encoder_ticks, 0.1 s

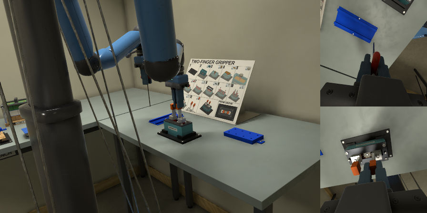R joints -34 4 96 0 -100 47, 396 1 942, 0 0 -100, -22 -98 0, 13. L joints 3 4 108 0 -113 -85, 451 232 1013, 0 0 -100, -99 -13 0, 16. Torso joints 843. Base. Camera -410 -699 1238, 68 68 -27, 68 -72 -10
1656,2096,3135,2048,913,2582,13,2079,2097,3280,2051,768,1079,16,843,0,0,2048

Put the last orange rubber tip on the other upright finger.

1655,2096,3125,2048,924,2582,0,2079,2098,3280,2051,767,1079,9,843,0,0,2048
